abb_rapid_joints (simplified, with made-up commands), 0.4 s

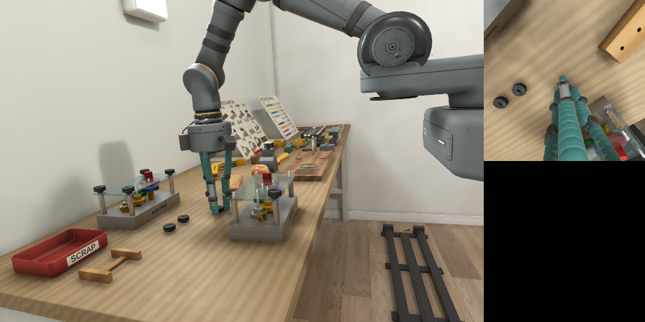R joints -6 12 46 104 -10 35 -18, 592 -21 817, 0 0 -100, 7 -100 0, 25. Torso joints 743. Base. Camera 268 638 1062, 35 -92 -19, -94 -34 -8
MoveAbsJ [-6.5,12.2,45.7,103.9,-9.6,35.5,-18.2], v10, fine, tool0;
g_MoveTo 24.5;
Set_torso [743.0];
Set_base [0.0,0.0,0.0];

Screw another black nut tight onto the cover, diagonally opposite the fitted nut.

MoveAbsJ [-6.4,12.1,45.0,103.9,-9.8,36.2,-18.4], v10, fine, tool0;
g_MoveTo 0.0;
